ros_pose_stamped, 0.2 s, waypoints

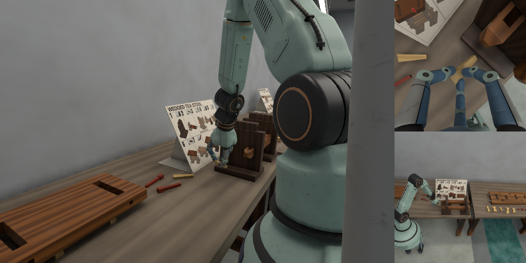R 305 -334 84, 19 -25 -95, -97 -23 -13, 17, tips 0 -19 146, 10 6 144, -16 10 146. Base. Camera -35 396 399, 51 -83 -25, -85 -53 4
pose: {position: {x: 0.3050, y: -0.3345, z: 0.0845}, orientation: {x: 0.768, y: -0.620, z: 0.154, w: 0.041}}
gripper: {position: 0.0169}
thumb: {thumb_x: 0.0000, thumb_y: -0.0186, thumb_z: 0.1460}
index: {index_x: 0.0103, index_y: 0.0058, index_z: 0.1441}
middle: {middle_x: -0.0162, middle_y: 0.0098, middle_z: 0.1462}
base: {forward: 0.0000, left: 0.0000, turn_left: 0.000}

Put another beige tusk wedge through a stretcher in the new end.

pose: {position: {x: 0.2957, y: -0.3272, z: 0.0944}, orientation: {x: 0.717, y: -0.682, z: 0.145, w: -0.026}}
gripper: {position: 0.0025}
thumb: {thumb_x: 0.0000, thumb_y: -0.0157, thumb_z: 0.1444}
index: {index_x: 0.0112, index_y: 0.0068, index_z: 0.1440}
middle: {middle_x: -0.0142, middle_y: 0.0047, middle_z: 0.1442}
base: {forward: -0.0001, left: -0.0002, turn_left: 0.000}
